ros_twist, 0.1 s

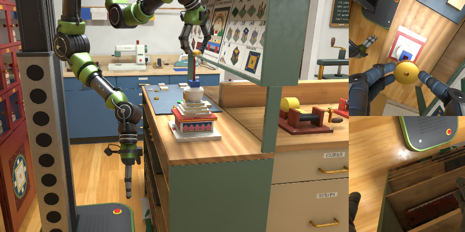R 229 -388 744, 8 20 -98, 19 96 21, 126, tips 0 -88 137, 12 87 138, -12 87 138. L 476 -261 1180, 0 0 -100, 94 34 0, 39, tips 0 28 145, 12 -28 146, -12 -27 147. Base. Camera 202 -1360 1277, 17 94 -30, 98 -18 1

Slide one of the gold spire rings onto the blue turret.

right_twist: {linear: {x: 0.000, y: 0.000, z: 0.000}, angular: {x: 0.00, y: 0.00, z: 0.00}}
right_gripper: {position: 0.126}
right_thumb: {thumb_x: 0.000, thumb_y: 0.000, thumb_z: 0.000}
right_index: {index_x: 0.000, index_y: 0.000, index_z: 0.000}
right_middle: {middle_x: 0.000, middle_y: 0.000, middle_z: 0.000}
left_twist: {linear: {x: -0.006, y: -0.016, z: -0.007}, angular: {x: 0.01, y: 0.07, z: 0.00}}
left_gripper: {position: 0.024}
left_thumb: {thumb_x: 0.000, thumb_y: 0.000, thumb_z: 0.000}
left_index: {index_x: 0.000, index_y: 0.000, index_z: 0.000}
left_middle: {middle_x: 0.000, middle_y: 0.000, middle_z: 0.000}
cmd_vel: {linear: {x: 0.000, y: 0.000}, angular: {z: 0.00}}
